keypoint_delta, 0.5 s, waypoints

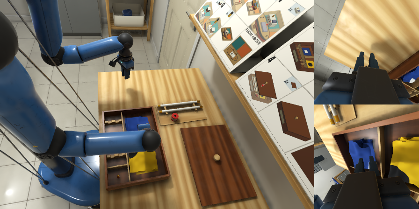R 23 755 403, -13 81 57, 18 58 -79, 19. L -87 723 747, 0 100 0, 61 0 -79, 18. Base. Camera 1619, 10 79 61, 99 -13 0

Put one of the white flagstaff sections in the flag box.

R479476592516552433527529383 L500500500497500504502500497 B500500500
